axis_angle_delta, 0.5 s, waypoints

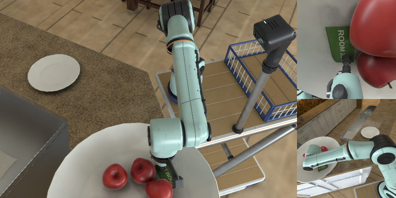R 547 408 49, 0 0 -100, 94 34 0, 0. Camera 680 713 817, -17 -59 -79, -96 28 0

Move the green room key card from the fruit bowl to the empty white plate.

position: -0.3 0.0 1.5; rotation: 0.00 0.01 1.00 10.5
